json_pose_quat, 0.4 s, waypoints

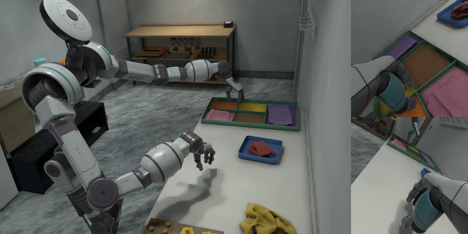R 647 21 68, 4 7 -100, 42 90 8, 41, tips 21 27 153, 30 88 155, 6 88 155. L 764 736 94, -12 3 -99, -97 23 12, 30, tips 22 -33 153, 30 -82 155, 6 -84 155. Base. Camera 842 -1306 1024, -21 87 -45, 98 20 -7
{"right": {"position": [0.647, 0.021, 0.068], "rotation": [0.009, 0.216, 0.976, 0.040], "gripper": 0.041, "thumb": [0.021, 0.027, 0.153], "index": [0.030, 0.088, 0.155], "middle": [0.006, 0.088, 0.155]}, "left": {"position": [0.764, 0.736, 0.094], "rotation": [0.039, 0.620, -0.782, -0.048], "gripper": 0.030, "thumb": [0.022, -0.033, 0.153], "index": [0.030, -0.082, 0.155], "middle": [0.006, -0.084, 0.155]}, "base": [0.000, 0.000, 0.000]}

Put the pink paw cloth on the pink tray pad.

{"right": {"thumb": [0.021, 0.028, 0.153]}, "left": {"position": [0.763, 0.734, 0.094], "rotation": [0.036, 0.644, -0.763, -0.044], "thumb": [0.022, -0.032, 0.153], "index": [0.030, -0.083, 0.155]}}
